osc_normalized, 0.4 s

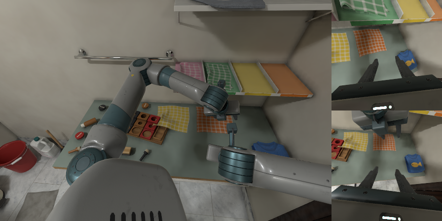R 479 55 297, 57 27 -78, 50 -86 7, 64. L 640 151 294, 61 -2 -79, 46 -80 37, 64. Base. Camera 112 -37 834, 45 55 -71, 76 -65 -3

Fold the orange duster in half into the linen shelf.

[0.000, 0.002, -0.194, 0.000, 0.000, 0.000, 0.00, -0.001, 0.003, -0.197, 0.000, 0.000, 0.000, 0.00, 0.000, 0.000, 0.000]
